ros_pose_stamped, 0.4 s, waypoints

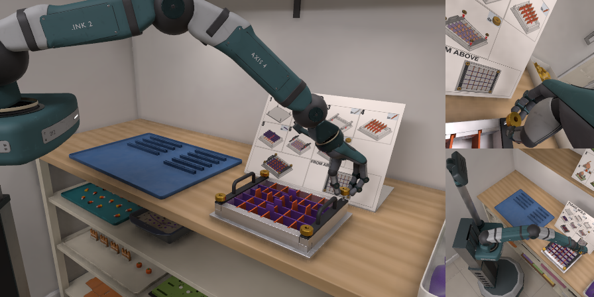R 793 71 930, 1 0 -100, 100 8 1, 20, tips 15 28 124, 24 64 126, 7 62 125. Base. Camera 437 -696 1309, 6 94 -33, 100 -7 0
pose: {position: {x: 0.7933, y: 0.0713, z: 0.9303}, orientation: {x: 0.677, y: 0.736, z: 0.002, w: 0.006}}
gripper: {position: 0.0200}
thumb: {thumb_x: 0.0147, thumb_y: 0.0279, thumb_z: 0.1241}
index: {index_x: 0.0244, index_y: 0.0638, index_z: 0.1255}
middle: {middle_x: 0.0066, middle_y: 0.0620, middle_z: 0.1253}
base: {forward: 0.0000, left: 0.0000, turn_left: 0.000}

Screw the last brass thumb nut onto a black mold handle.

pose: {position: {x: 0.7944, y: 0.0752, z: 0.9201}, orientation: {x: 0.677, y: 0.736, z: 0.013, w: 0.013}}
gripper: {position: 0.0031}
thumb: {thumb_x: 0.0155, thumb_y: 0.0351, thumb_z: 0.1223}
index: {index_x: 0.0233, index_y: 0.0579, index_z: 0.1244}
middle: {middle_x: 0.0066, middle_y: 0.0597, middle_z: 0.1243}
base: {forward: -0.0001, left: 0.0000, turn_left: -0.001}
